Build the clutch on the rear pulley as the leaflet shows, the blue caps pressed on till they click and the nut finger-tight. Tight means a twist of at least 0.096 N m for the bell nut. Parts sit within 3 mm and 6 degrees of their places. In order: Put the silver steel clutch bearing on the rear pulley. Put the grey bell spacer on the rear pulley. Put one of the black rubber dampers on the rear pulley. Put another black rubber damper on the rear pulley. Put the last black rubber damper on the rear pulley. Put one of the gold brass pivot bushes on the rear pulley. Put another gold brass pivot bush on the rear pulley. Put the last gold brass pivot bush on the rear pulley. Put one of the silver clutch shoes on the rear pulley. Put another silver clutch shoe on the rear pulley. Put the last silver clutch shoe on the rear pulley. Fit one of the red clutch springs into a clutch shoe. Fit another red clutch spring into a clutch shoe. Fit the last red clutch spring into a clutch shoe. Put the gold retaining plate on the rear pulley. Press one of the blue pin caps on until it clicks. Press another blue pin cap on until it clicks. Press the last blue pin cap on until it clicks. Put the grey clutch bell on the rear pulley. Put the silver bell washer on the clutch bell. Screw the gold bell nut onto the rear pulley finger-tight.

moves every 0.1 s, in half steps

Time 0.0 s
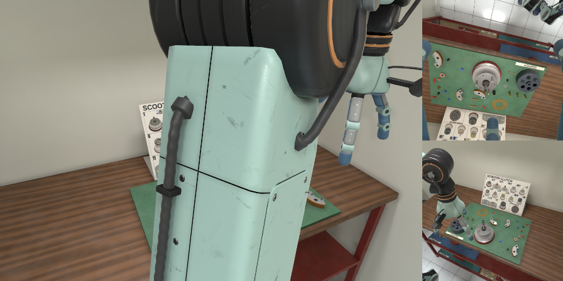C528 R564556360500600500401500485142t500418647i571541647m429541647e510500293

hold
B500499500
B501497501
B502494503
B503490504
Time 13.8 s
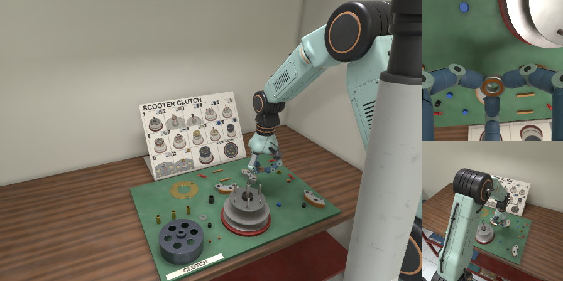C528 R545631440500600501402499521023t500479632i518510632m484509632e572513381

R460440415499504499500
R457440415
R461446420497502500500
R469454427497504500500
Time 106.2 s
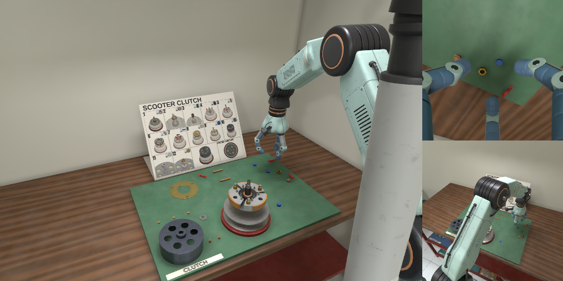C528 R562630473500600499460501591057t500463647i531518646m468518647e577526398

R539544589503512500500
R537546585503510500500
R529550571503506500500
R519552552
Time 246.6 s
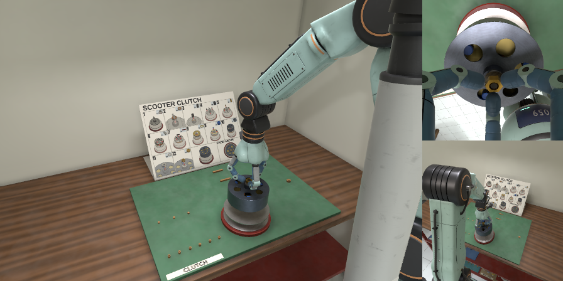C528 R532623413500600499596500471021t500481632i517509633m485509632e573504362

R499500499500408500500t500499501m498501501
R499500499501388501500i500501500m499500501
R501500499501388501500
R503500500500386500500
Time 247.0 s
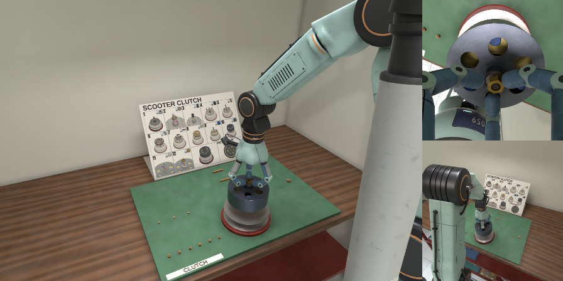C528 R532623412500600500586500551023t500481633i517510633m483510633e573503361

R500500500500386500500
R500500500500386500500
R501500499500384500500
R501500499500388500500
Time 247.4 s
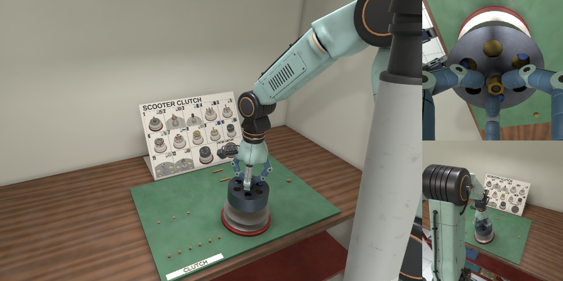C528 R532623412500600500516500599023t500481633i517510633m483510633e573503361

R500500500500388500500
R500500500500386500500
R500500500500386500500
R500500500500386500500
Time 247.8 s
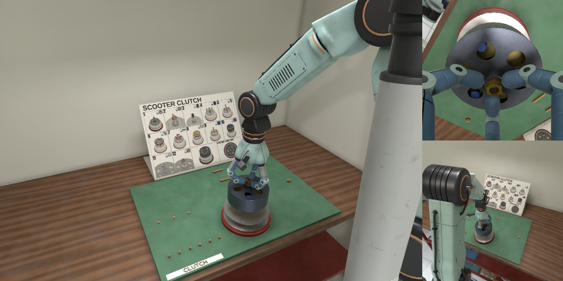C528 R532623412500600500443500582023t500481633i517510633m483509633e574503361

R500500500500388500500
R500500500500388500500
R500502500500384500500
R500502500500386500500
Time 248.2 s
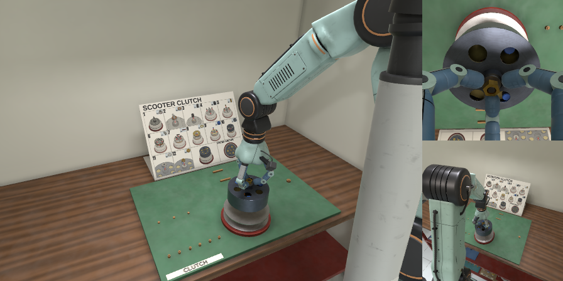C528 R532623412500600500400500499023t500481633i517510633m483510633e573503361

R500502500500386500500
R500502500501386499500
R501500501501384499500
R500500500500384500500
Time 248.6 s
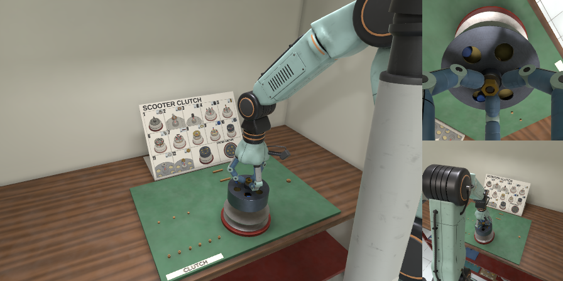C528 R532624412500600500437500422023t500481633i517510633m483510633e573504362

R499500501500386500500
R499500501500386500500
R499500499500394500500
R499500499500436500500
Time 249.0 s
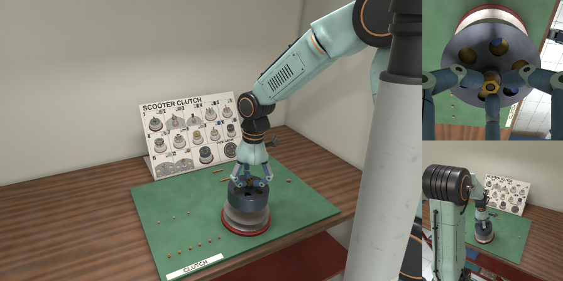C528 R532624413500600500511500401023t500480633i517510633m483510633e573504362

hold
hold
hold
Rt500505500i496497500m505497500
hold
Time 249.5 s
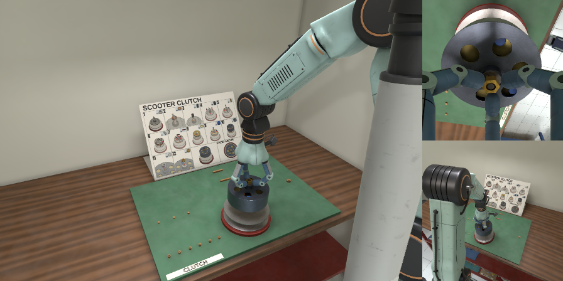C528 R532624413500600500515500401019t500482633i516509633m485509633e573504362

Rt500503500i496497500
Rt500499499i495497500m505497500
R501500499t500501499i499499499m501499499
Rt500504497i496498497m504498497
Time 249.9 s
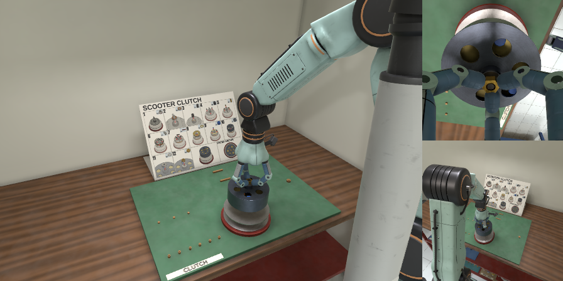C528 R532623413500600500515500401014t500482633i513507633m488506633e573504362

Rt500508496i493497494m506497494
Ri493496495m507496495
R500498500500526500500t500505497i495497496m505497496
R501498499500572500500t500505497i494496496m506496496
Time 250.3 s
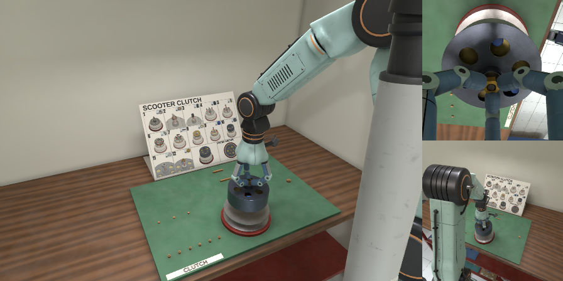C528 R532624413500600500499500400012t500484633i512507632m489506632e573504362

R501498499500604500500i495497497m505497497
R501498499500612500500i494496496m506496496
R501498499500614500500t500506496m507496495
R503500497500614500500t500507496i493495495m508495494
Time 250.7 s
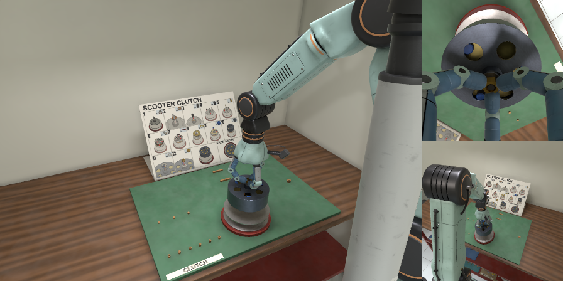C528 R532624413500600500432500427012t500484633i512507632m489506632e573504362

R503500497500614500500
R503500497500614500500
R504500496500614500500
R504500493500614500500
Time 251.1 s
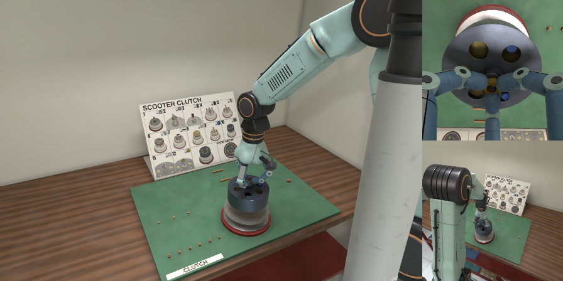C528 R532624413500600500400500505012t500485632i511507632m488507632e573504362

R503500494500614500500
R503498494500616500500
R503498494500614500500
R503500494499616501500
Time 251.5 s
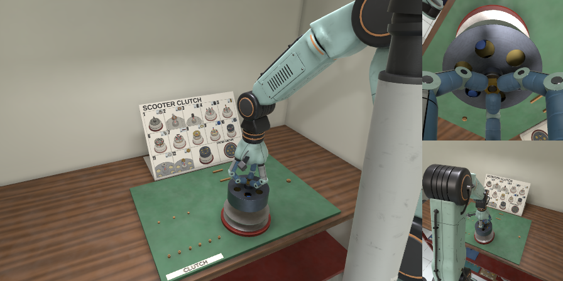C528 R532624413500600500449500586012t500486632i511508632m488508633e573504362

R501500493499614501500
R501498493500614500500t500504497m509492492
R499498493500614500500
R499498493500614500500
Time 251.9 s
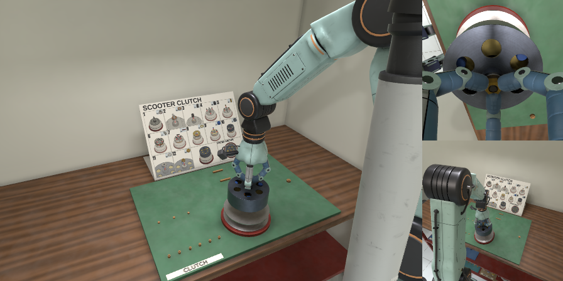C528 R532624413500600500532500595012t500486632i512508632m489508632e573504362

R499498493500616500500i493493494m508492494
R497498494500616500500
R497498494500614500500t500503498m508492493
R499498496500614500500i492493493
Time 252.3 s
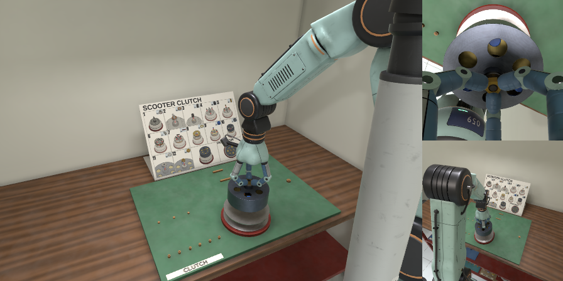C528 R532624413500600500593501536012t500486632i513508632m490507632e573504362

R499498496500616500500t500504498
R496496496500616500500
R496496496500588500500i491495494
R497496497501542499500
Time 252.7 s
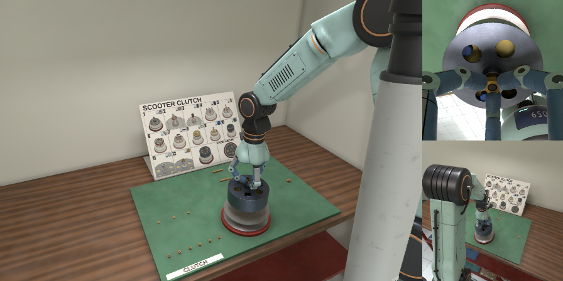C528 R532624413499600500595500468012t500485632i513507632m490507632e573504362

hold
R497496497500500500500
hold
hold
Rt500503498i495498497m503497497
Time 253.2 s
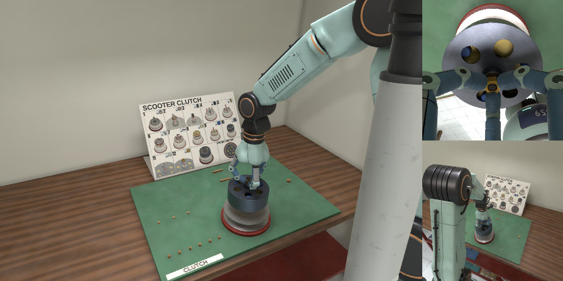C528 R532624413500600500593500464012t500485633i513507632m490507632e573504362

Rt500499500i499500500m501500500
Rt500498500i502501500m498501500
Rt500496500i503502500m496502500
hold
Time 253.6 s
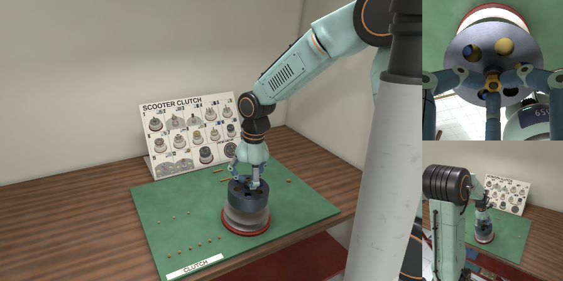C528 R532623413500600500593500464018t500482633i517509633m488508632e573504362

Rt500498500i501501499
Ri501500499
hold
R500500500500474500500i500499500m498501500
R500500500500428500500i499500500
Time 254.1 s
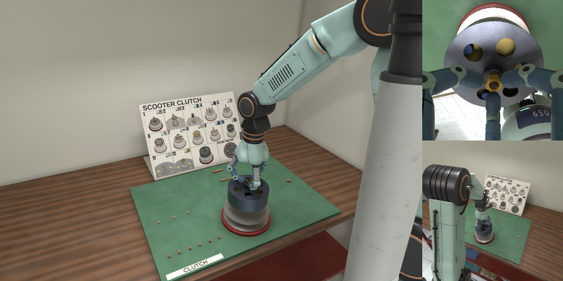C528 R532623413500600500596500471021t500480633i518509632m486509632e573503362

R500500500500396500500m498501500
R500500500500388500500
R500500500500386500500m499500500
R500500500500386500500
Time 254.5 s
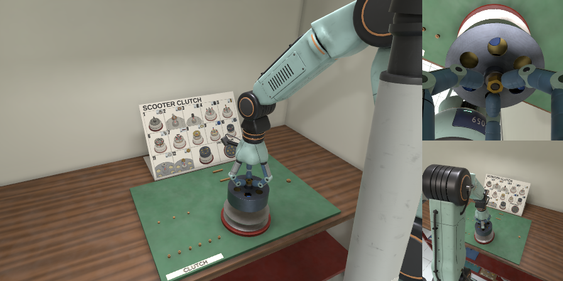C528 R532623413500600500591500541023t500480633i517510632m484510632e573504362

R500500500500384500500
R501500499500384500500
R500500497500388500500
R499500499500388500500
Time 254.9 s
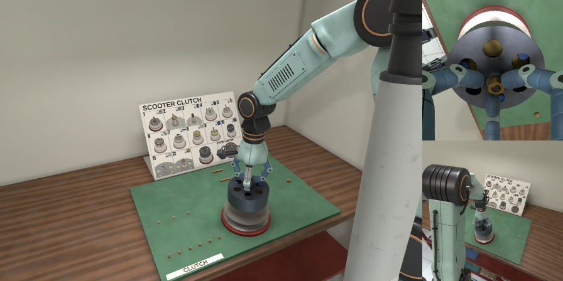C528 R532623412500600500516500599022t500480633i517509632m484510632e573503361

R500500500500386500500
R501500501500386500500
R501500501500386500500
R500500500500386500500
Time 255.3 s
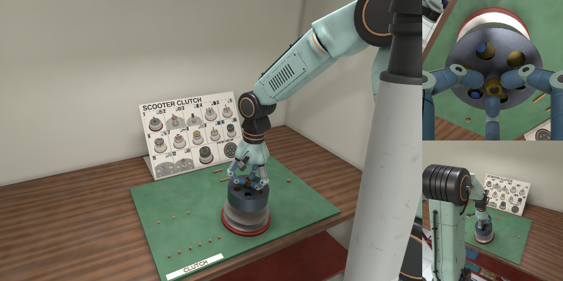C528 R532623412500600500435500576023t500480633i517509632m483510633e574503361

R500500500500386500500
R499500501500386500500
R499500501500386500500
R499502501500388500500
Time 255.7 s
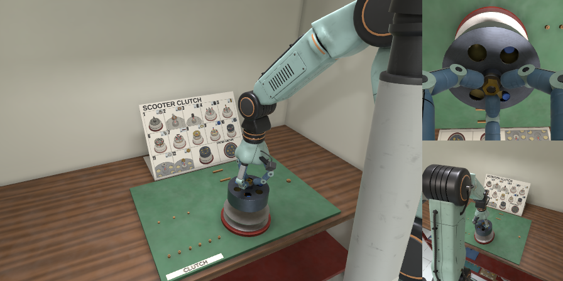C528 R532623412500600500400500499023t500480633i517509632m483510633e573503362

R500502500500384500500
R500500500501386499500
R500500500501386499500i500501500
R500500500500388500500
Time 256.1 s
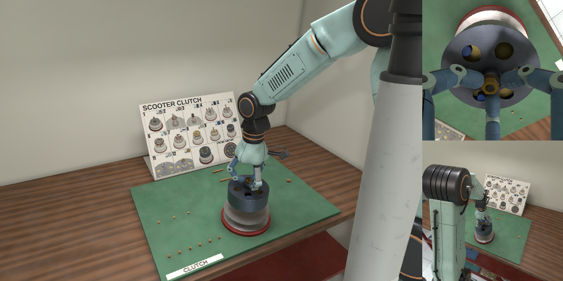C528 R532624413500600500436500423023t500480633i517509632m483510633e573504362

R500500500500384500500
R500500500500384500500
R500500500500412500500
R500500500500460500500
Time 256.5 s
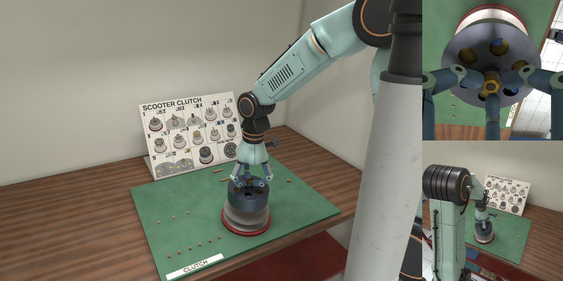C528 R532624413500600500511500401023t500480633i517510632m483510633e573504362

hold
hold
Rt500505500i496497500m504497500
hold
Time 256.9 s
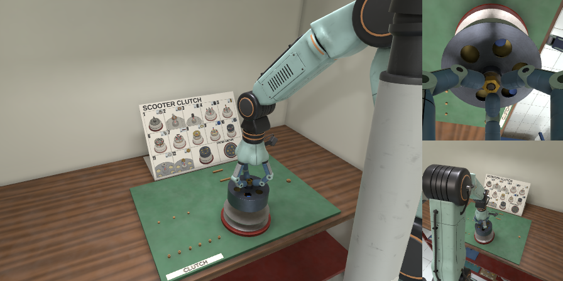C528 R532624413500600500515500401019t500482633i515509632m485509633e573504362

Rt500505500m504497500
Rt500499499i496497500m504498500
R501500499500508500500i500499500m504498500
R501500499500548500500t500502498i498499498m502499498
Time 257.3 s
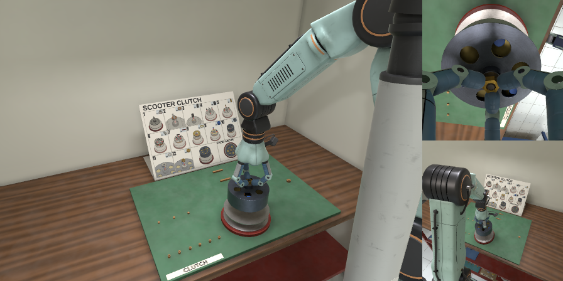C528 R532623413500600500507500400015t500482633i513507633m488507633e573504362

R500502500500592500500t500506497i495498496m504498496
R500502500500608500500t500509496i492496494m507496494
R501500499500614500500i492496495
R501498499500614500500m508495494
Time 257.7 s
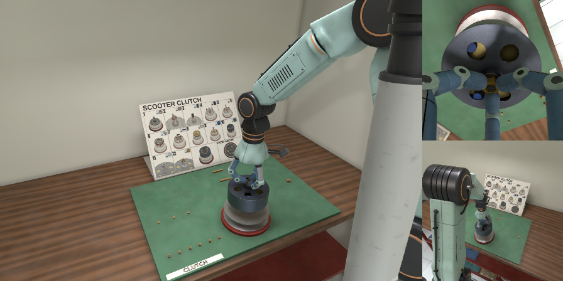C528 R532624413500600500432500427012t500484632i511507631m488507632e573504362

R500498497500614500500
R501498496500614500500i494495496
R503498497500616500500
R501498496500612500500
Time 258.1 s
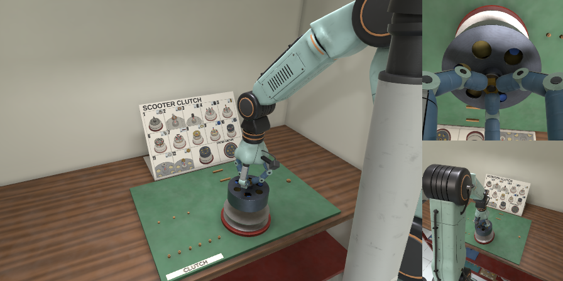C528 R532624413500600500400500506012t500485632i510507631m487507632e573504362

R501498496500612500500
R503498494500614500500
R503500494500616500500
R501500496500614500500
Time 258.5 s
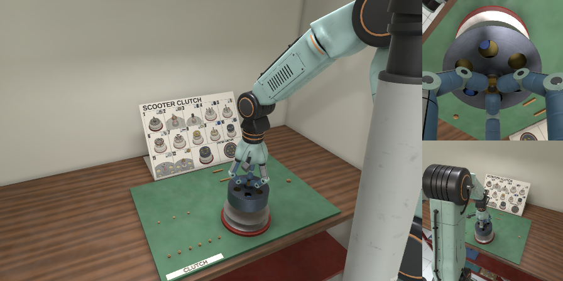C528 R532624413500600500440500580012t500486632i511508632m487508633e573504362

R501500496500614500500
R500500494500614500500t500504497m510492492
R500500494500614500500
R500500494500616500500t500503498i494493495
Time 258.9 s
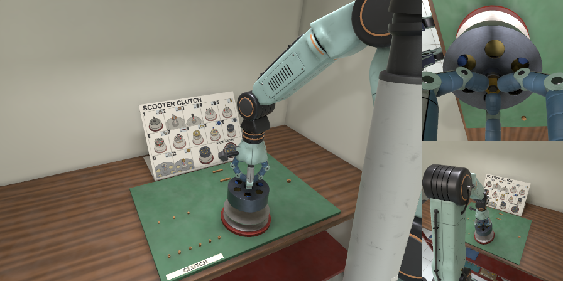C528 R532624413500600500522500598012t500487631i511508632m487508632e573504362

R500500494500616500500
R500500494500616500500
R500500494500614500500
R500500494500614500500
